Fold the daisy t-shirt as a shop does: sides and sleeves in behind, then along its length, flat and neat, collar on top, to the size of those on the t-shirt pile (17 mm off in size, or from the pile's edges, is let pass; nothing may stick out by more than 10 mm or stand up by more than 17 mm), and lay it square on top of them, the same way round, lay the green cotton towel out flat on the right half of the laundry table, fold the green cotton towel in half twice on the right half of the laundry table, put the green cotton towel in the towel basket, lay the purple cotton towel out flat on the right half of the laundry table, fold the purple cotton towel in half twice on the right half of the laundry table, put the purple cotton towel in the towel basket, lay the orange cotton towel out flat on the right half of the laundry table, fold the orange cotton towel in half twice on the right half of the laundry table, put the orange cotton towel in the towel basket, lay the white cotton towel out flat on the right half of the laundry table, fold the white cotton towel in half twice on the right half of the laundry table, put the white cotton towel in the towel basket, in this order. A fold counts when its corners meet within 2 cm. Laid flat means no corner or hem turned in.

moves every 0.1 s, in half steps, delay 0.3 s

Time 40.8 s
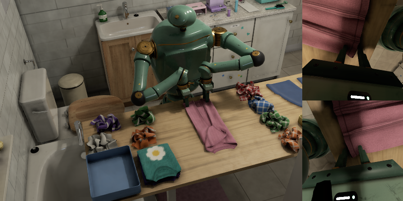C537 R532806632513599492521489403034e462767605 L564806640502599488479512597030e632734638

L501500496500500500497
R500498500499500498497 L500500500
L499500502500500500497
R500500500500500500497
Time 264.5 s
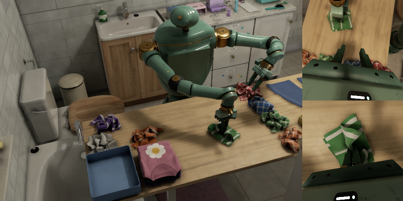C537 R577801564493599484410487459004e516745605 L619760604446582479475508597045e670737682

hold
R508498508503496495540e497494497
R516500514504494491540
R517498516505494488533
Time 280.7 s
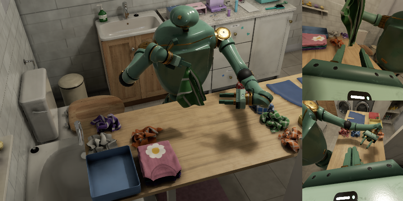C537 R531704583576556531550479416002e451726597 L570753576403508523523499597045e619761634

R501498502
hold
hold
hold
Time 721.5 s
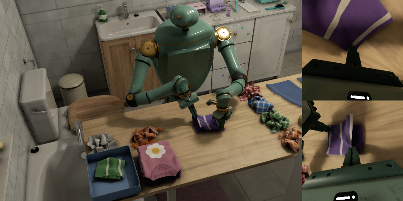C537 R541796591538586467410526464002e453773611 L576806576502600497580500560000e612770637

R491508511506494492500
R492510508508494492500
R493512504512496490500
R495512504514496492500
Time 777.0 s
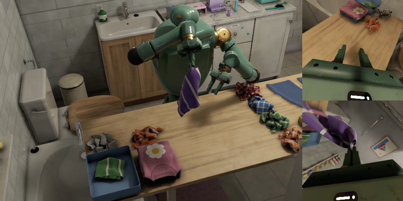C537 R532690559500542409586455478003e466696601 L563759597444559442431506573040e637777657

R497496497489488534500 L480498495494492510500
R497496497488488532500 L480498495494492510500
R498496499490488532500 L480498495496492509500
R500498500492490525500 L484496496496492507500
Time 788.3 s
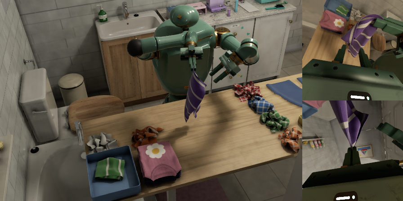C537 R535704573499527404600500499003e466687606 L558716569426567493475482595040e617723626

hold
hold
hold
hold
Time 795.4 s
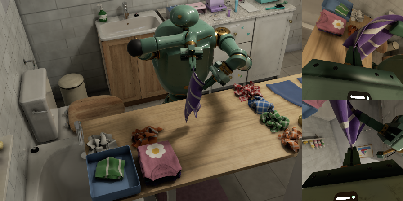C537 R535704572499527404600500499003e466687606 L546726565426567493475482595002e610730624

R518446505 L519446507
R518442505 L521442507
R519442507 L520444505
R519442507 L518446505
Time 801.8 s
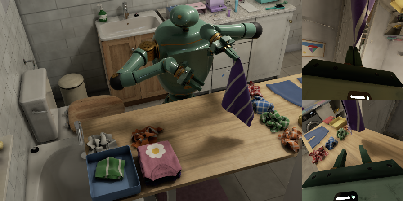C537 R550745591580547462457500410040e436736604 L587692570554531422582500557002e623690639

hold
hold
hold
hold
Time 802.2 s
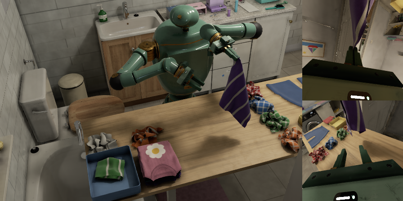C537 R550745591580547462457500410040e436736604 L587692570554531422582501557002e623690639

hold
hold
hold
hold
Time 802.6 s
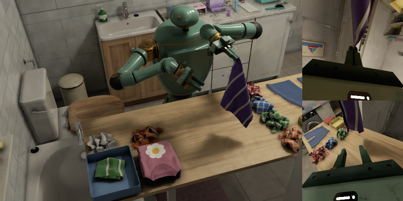C537 R550745591580547462457500410040e436736604 L587692570554531422582501557002e623690639

hold
hold
hold
hold
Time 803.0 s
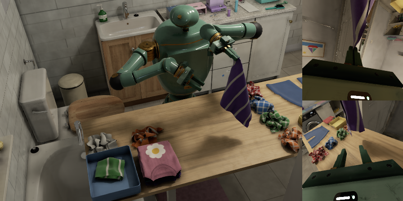C537 R550745591580547462457500410040e436736604 L587692570554531422582501557002e623690639

hold
hold
hold
hold
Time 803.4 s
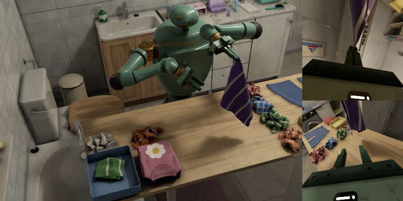C537 R550745591580547462457500410040e436736604 L587692570554531422582501557002e623690639

hold
hold
hold
hold
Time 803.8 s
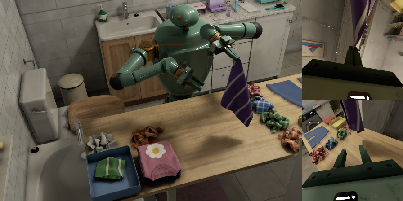C537 R550745591580547462457500410040e436736604 L587692570554531422582501557002e623690639

hold
hold
hold
hold
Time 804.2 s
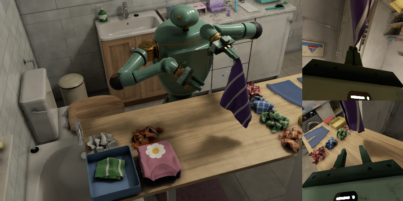C537 R550745591580547462457500410040e436736604 L587692570554531422582501557002e623690639

hold
hold
hold
hold
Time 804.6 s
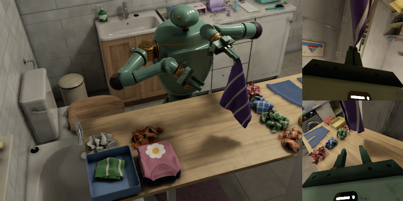C537 R550745591580547462457500410040e436736604 L587692570554531422582501557002e623690639

hold
hold
hold
hold
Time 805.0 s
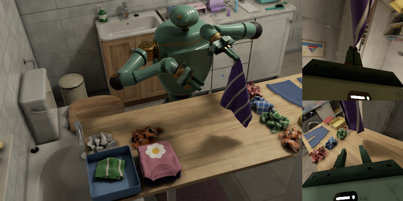C537 R550745591580547462457500410040e436736604 L587692570554531422582501557002e623690639

hold
hold
hold
hold
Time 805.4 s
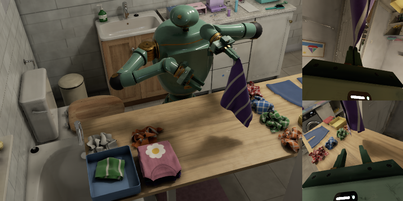C537 R550745591580547462457500410040e436736604 L587692570554531422582501557002e623690639

hold
R504506493498494494494
R508514485498488486500
R514520477498482480494
R522520473497480476500
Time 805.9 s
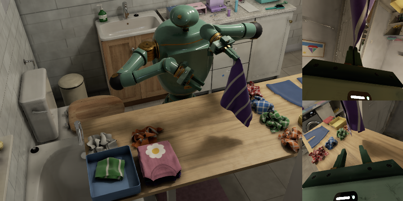C537 R550745591580547462457500410040e436736604 L587692570554531422582501557002e623690639

R525520472497478474500
R528518474497478474500
R529512477497484480500
R533506483498490486500
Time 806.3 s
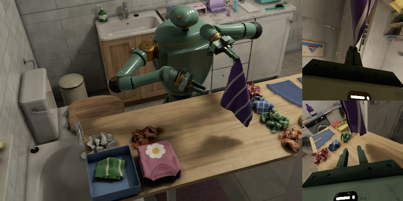C537 R553749586589536471468504405028e433743607 L587692570554532422582501557002e623690639

R534504488499492490500
R537504492498494492500
R537506492498494492500
R535506492500494492500
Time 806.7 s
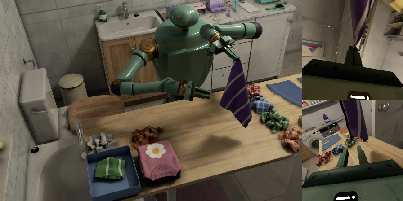C537 R559752581596522482481506402028e436747606 L587692570554532422582501557002e623690639

R528504496500496494500
R518502499499498496500
R508500500 L501498502499500498500
hold
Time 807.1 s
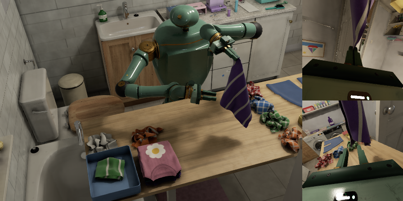C537 R567753579598516487486506401028e443747603 L587692570554532422582501557002e623690639

hold
hold
hold
R505502505500502500495
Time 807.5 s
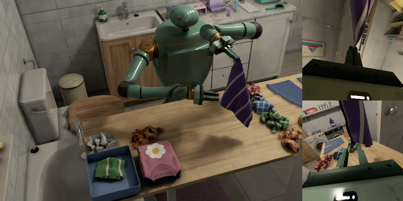C537 R570753579598514488487505401028e445748602 L587692570554531422582500557002e623690639

R512502507500506500500e512534505
R517502508499508498500
R518500505499510498500
R519502503499510498500
R523504500499508498500
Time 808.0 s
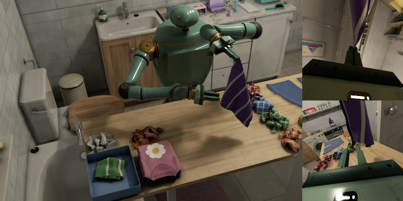C537 R571754579598514486485506401023e447751602 L587692570554531422582500557002e623690639

R524504497
R524502495
R522500496
R520500497
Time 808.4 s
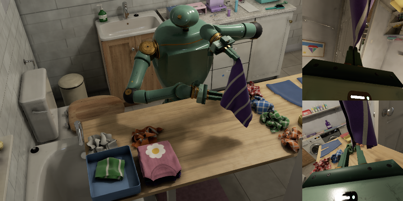C537 R575755580597513480479505402023e452762604 L587692570554531422582500557002e623690639

R515502496
R512502497
R506500498
hold
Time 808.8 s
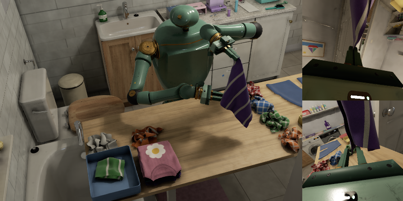C537 R580755578597512479479505402023e457763603 L587692570554531422582500557002e623690639

hold
R502500501500500500494
R504502501
R504502501500500500494
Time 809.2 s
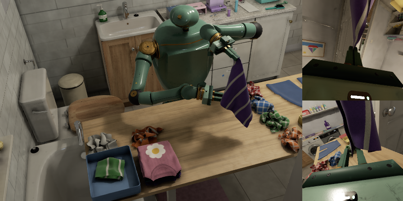C537 R582755578597512479479505402023e459763603 L587692570554531422582500557002e623690639

hold
R499500502500502500496
hold
R500498500500500500497
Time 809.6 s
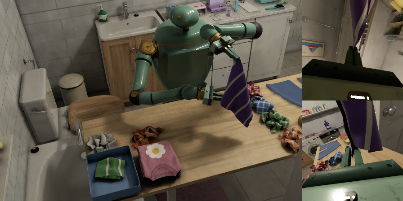C537 R583756578597512479479505402012e460763603 L587692570554531422582500557002e623690639

R500498500
hold
hold
hold
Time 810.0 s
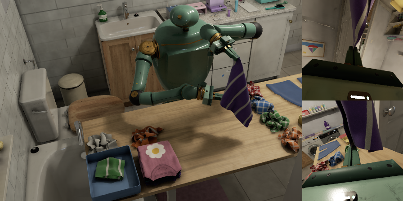C537 R583756578597512479478506403002e460764603 L587692570554531422582500557002e623690639

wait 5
R496496501499500502500 L501498502500498508500
R490494501497500505500 L501498504499494519500
R482494501496500507500 L504500505499492527500
R478492502496498507500 L504500505499490534500
R477492498496498509500 L505500503500490537500
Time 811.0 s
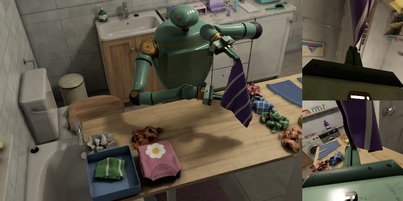C537 R582756578597513479478505403002e460764603 L587692570554532422582502557002e623690639

R476492496496500509500 L505502503500490537500
R474492497496500509500 L507504502500490535500
R474492497496498509500 L505504503498490536500
R474490497496498509500 L505506503498490538500
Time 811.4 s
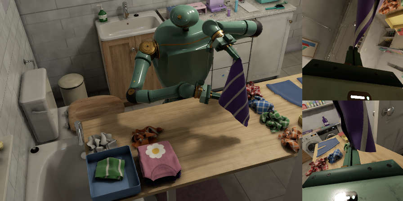C537 R578755577596518479478501402002e455758602 L588692571550544426575521563002e623688641

R474488495494500510500 L505508503498490538500
R476488494495500512500 L505508505500490537500
R478488494496498509500 L504506505500490537500
R473488493496498509500 L503506503498488538500
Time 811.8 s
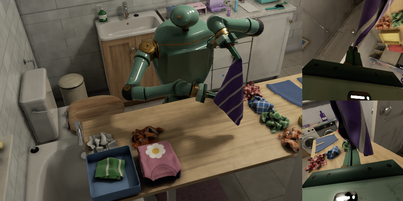C537 R572753576595524479479497402002e450752601 L589693571542556429562540568002e626688642

R472490495496500509500 L505508503498488538500
R472490495495500512500 L502508501500488535500
R474490495494500514500 L502508501501486533500
R475488492492500517500 L501508502505482532500
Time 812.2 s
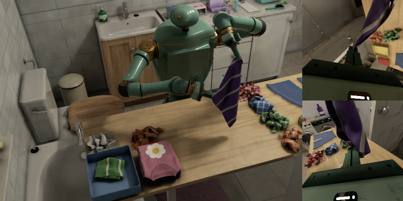C537 R567751575593530479480493402002e446745601 L590695571530566431543555572002e629689643

R475486492491500519500 L502510499507478531500
R475486491491500521500 L502510499506476529500
R472488489491502521500 L502512499506476528500
R473488485491502521500 L502512499506476529500
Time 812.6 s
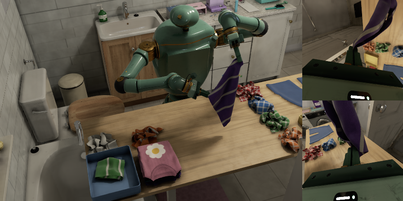C537 R561749574589538477481487403002e442739601 L590697571520573435519562576002e632690644

R477488484491500521500 L503512497506478529500
R476486480491500521500 L505514496506478529500
R476486480491500519500 L503518495506476529500
R475486478491502519500 L503518495506476529500
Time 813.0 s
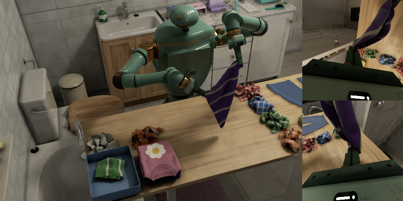C537 R555746571583550473483478404002e441732602 L591700571514580442492559580002e632689645

R475486478491502521500 L505516495506478529500
R476486480491502521500 L507516496506478529500
R476486480491500521500 L505518495506476529500
R474486482491500519500 L503518495506476529500
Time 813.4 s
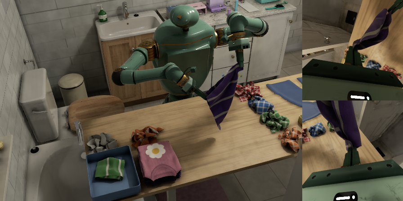C537 R550743566574560469486469406002e441726601 L591703569505585448466551579002e633690645

R474486482491502519500 L502518493506476529500
R478488481489502522500 L504518493508476529500
R481488483491504521500 L504516493510476528500
R481488485491504519500 L502516491511474524500
